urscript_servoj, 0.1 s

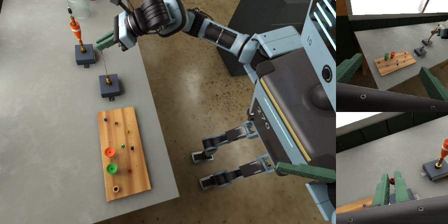R joints 104 54 -49 101 -134 79 42, 669 -373 247, 82 -10 -56, -12 -99 0, 11. L joints 123 51 -32 130 -94 90 44, 423 177 415, 74 -50 -44, -56 -83 -1, 110. Torso joints 379. Base. Camera 633 117 680, -25 -42 -87, -96 25 15
servoj([1.8111, 0.9486, -0.8494, 1.7588, -2.3317, 1.3785, 0.7333]) # right
rq_move(229) # right
servoj([2.1440, 0.8922, -0.5537, 2.2693, -1.6420, 1.5745, 0.7673]) # left
rq_move(0) # left
set_torso([0.379])
set_base([0.000, 0.000, 0.0000])

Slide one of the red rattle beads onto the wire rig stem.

servoj([1.7738, 0.9599, -0.8529, 1.7742, -2.3502, 1.3513, 0.7506]) # right
rq_move(255) # right
servoj([2.1444, 0.8913, -0.5546, 2.2689, -1.6428, 1.5748, 0.7675]) # left
